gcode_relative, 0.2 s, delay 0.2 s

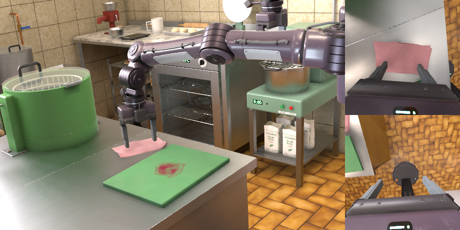R 375 30 1152, 0 0 -100, 0 -100 0, 110. L 648 387 910, 0 -1 -100, -41 -91 1, 83. Camera -352 1247 1443, 66 -67 -33, -73 -68 -9

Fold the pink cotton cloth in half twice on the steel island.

T2 G91 G1 X0.4 Y-0.1 Z-8.8
